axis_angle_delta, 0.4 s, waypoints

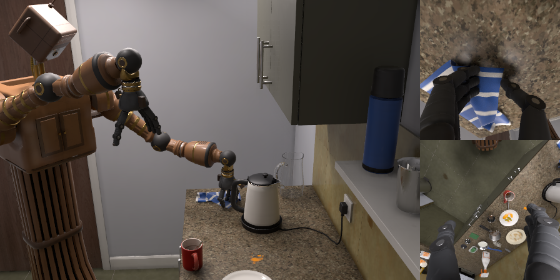R 682 2 555, 0 0 -100, 0 100 0, 126, tips 0 -75 145, 23 74 147, 0 74 147, -23 74 147. L 536 585 19, -6 2 -100, 11 -99 -3, 38, tips 0 29 145, 23 -27 146, 0 -27 147, -23 -27 146. Camera 1717 -712 986, -66 67 -35, 72 70 -3

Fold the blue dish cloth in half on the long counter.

right position: -0.1 0.0 0.1; rotation: -0.32 -0.68 -0.67 0.1
left position: -0.2 0.2 -0.4; rotation: 0.04 0.97 -0.23 0.2; gripper: 2.9; thumb: 0.0 -0.7 -0.1; index: 0.0 0.3 -0.1; middle: 0.0 0.4 -0.1; ring: 0.0 0.3 -0.1
